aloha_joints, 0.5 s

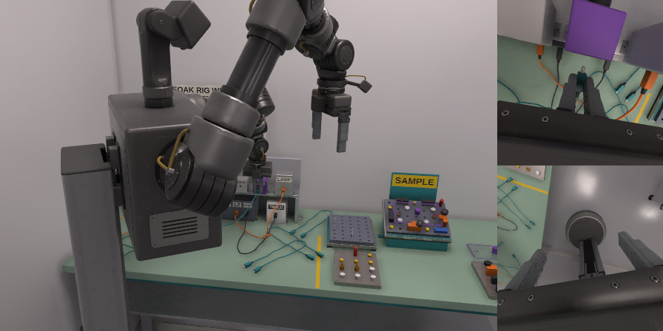R joints 153 -4 -135 101 -28 53 -161, 456 -28 559, 0 0 -100, 0 -100 0, 110. L joints 92 16 130 70 42 8 57, 532 622 169, 10 18 -98, 86 -50 0, 12. Torso joints 921. Base. Camera -119 -993 883, 33 88 -33, 94 -35 0
[1.603, 0.277, 2.262, 1.226, 0.727, 0.140, 1.002, 0.11, 2.668, -0.066, -2.358, 1.762, -0.488, 0.931, -2.802, 1.00, 0.921, 0.000, 0.000, 0.000]

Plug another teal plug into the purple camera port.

[1.597, 0.286, 2.262, 1.205, 0.721, 0.140, 1.007, 0.00, 2.668, -0.067, -2.358, 1.762, -0.488, 0.931, -2.801, 1.00, 0.921, 0.000, 0.000, 0.000]
